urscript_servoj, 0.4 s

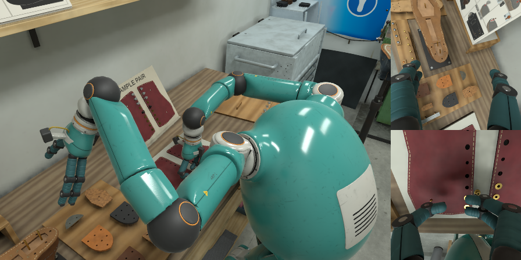R joints 120 3 -74 91 -91 86 6, 274 217 865, -2 7 -100, 30 -95 -7, 30, tips 0 -25 129, 12 23 131, -12 23 130. L joints 117 146 -62 119 -94 104 -5, 244 625 1129, 20 54 -82, 98 -7 19, 126, tips 0 75 145, 12 -74 147, -12 -74 147. Torso joints 392. Base. Camera -338 676 1611, 64 -50 -58, -62 -79 0
servoj([2.1028, 0.0517, -1.2875, 1.5967, -1.5843, 1.5043, 0.1088]) # right
rq_move(194) # right
set_thumb([0.000, -0.025, 0.129]) # right
set_index([0.012, 0.023, 0.131]) # right
set_middle([-0.012, 0.023, 0.130]) # right
servoj([2.0423, 2.5566, -1.0832, 2.0774, -1.6376, 1.8185, -0.0958]) # left
rq_move(0) # left
set_thumb([0.000, 0.075, 0.145]) # left
set_index([0.012, -0.074, 0.147]) # left
set_middle([-0.012, -0.074, 0.147]) # left
set_torso([0.392])
set_base([0.000, 0.000, 0.0000])

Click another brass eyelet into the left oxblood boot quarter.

servoj([2.1016, 0.0596, -1.2864, 1.6060, -1.5831, 1.5062, 0.1104]) # right
set_index([0.012, 0.023, 0.130]) # right
set_base([0.000, 0.000, 0.0002])
